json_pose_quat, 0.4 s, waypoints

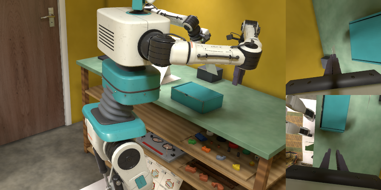R 541 -107 187, -2 6 -100, 98 22 0, 22. L 562 158 217, 59 13 -80, -78 -18 -61, 0. Base. Camera -497 -1182 722, 42 82 -40, 90 -44 4
{"right": {"position": [0.541, -0.107, 0.187], "rotation": [0.027, -0.625, -0.780, -0.019], "gripper": 0.022}, "left": {"position": [0.562, 0.158, 0.217], "rotation": [0.249, -0.742, 0.590, -0.200], "gripper": 0.000}, "base": [0.000, 0.000, 0.000]}

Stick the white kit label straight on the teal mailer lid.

{"right": {"position": [0.541, -0.106, 0.188], "rotation": [0.026, -0.625, -0.780, -0.021]}, "left": {"position": [0.491, 0.107, 0.181], "rotation": [0.297, -0.723, 0.577, -0.236]}}
